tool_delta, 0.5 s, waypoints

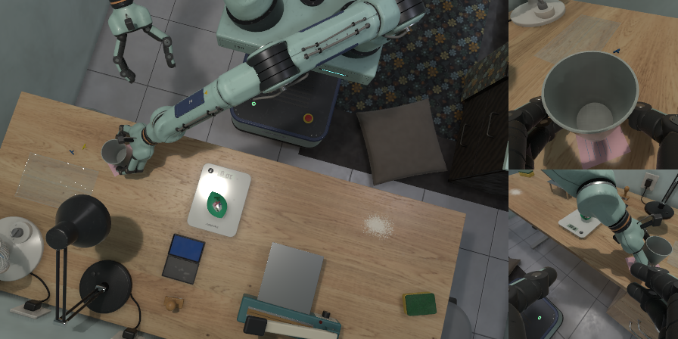R -298 1059 434, 24 67 -70, -94 0 -33, 99, tips 0 -62 177, 15 60 178, -15 60 178. L -429 1233 207, -69 69 -19, -26 0 97, 69, tips 0 47 177, 15 -44 178, -15 -45 178. Camera 1292, 1 99 13, 100 -1 0

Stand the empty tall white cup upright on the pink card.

R500500500t500500500i500500500m500500500 L501499485500500499519t500511500i500489500m500489500
